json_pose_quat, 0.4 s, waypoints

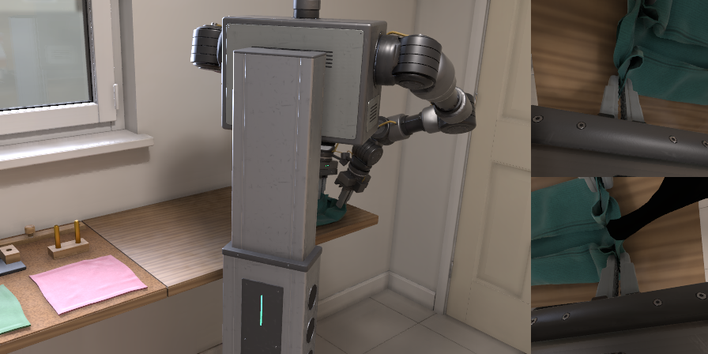R 451 -17 49, 9 36 -93, 88 -46 -9, 5. L 498 74 48, -15 0 -99, -88 46 13, 6. Base. Camera -1266 -445 697, 88 36 -31, 39 -92 3
{"right": {"position": [0.451, -0.017, 0.049], "rotation": [0.135, -0.845, -0.500, -0.133], "gripper": 0.005}, "left": {"position": [0.498, 0.074, 0.048], "rotation": [0.063, 0.516, -0.853, -0.040], "gripper": 0.006}, "base": [0.000, 0.000, 0.000]}

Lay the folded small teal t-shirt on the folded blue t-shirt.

{"right": {"position": [0.448, -0.015, 0.057], "rotation": [0.127, -0.845, -0.501, -0.136], "gripper": 0.006}, "left": {"position": [0.494, 0.076, 0.057], "rotation": [0.061, 0.516, -0.854, -0.030]}}
